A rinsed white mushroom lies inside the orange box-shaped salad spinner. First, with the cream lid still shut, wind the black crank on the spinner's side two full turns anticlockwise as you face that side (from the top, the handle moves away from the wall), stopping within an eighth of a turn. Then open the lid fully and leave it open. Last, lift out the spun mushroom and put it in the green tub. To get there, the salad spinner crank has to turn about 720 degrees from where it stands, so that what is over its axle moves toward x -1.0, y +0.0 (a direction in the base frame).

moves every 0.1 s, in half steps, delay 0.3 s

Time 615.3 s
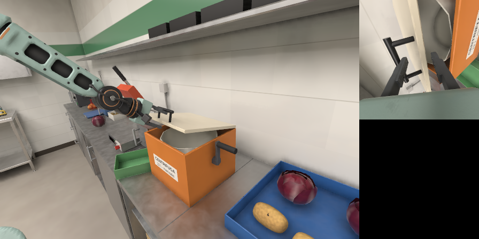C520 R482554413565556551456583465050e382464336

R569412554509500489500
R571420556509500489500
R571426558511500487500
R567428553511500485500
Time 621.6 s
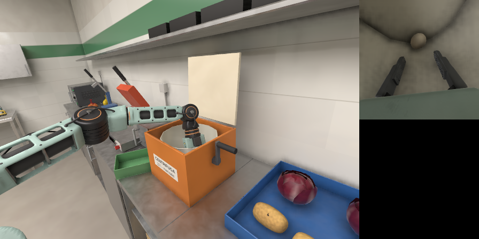C520 R510617406511593466594501533063e418550389

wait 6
R498502498
R500518496
R499538494
R501554490500502500500e498534502
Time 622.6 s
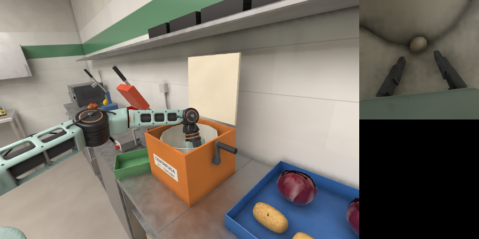C520 R511619406512593466594501533062e418550389

R501560488
R499552490502502498500
R499542494502502500500
R500522496
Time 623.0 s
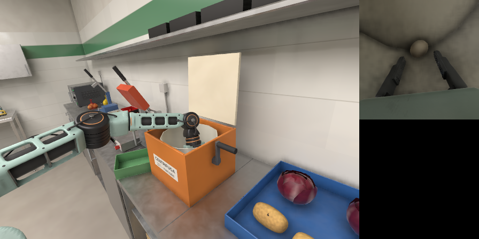C520 R511626405511593466595501533063e418555389

hold
hold
R498498500500500498460
R500500500500500500460
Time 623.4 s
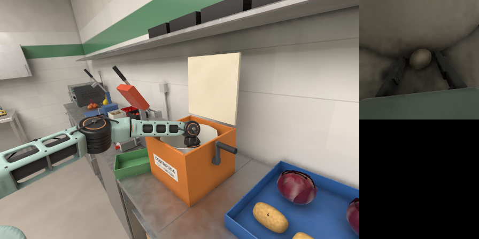C520 R511633403511593466595500532063e419557389

R500500500500500500460
hold
hold
R498498500500500500460
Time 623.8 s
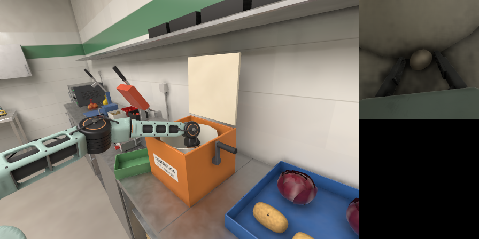C520 R511633404511593466595500532062e418558389

R500498500500500500490
R500498500500500500490
R500494500500500500490
R498478502
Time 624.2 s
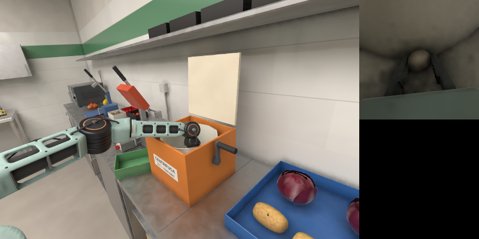C520 R511633404511593466595500532043e418558389

R497454506
R495430508
R495414512502500500500
R495402516510500501500
R494394521518500500500e486430499
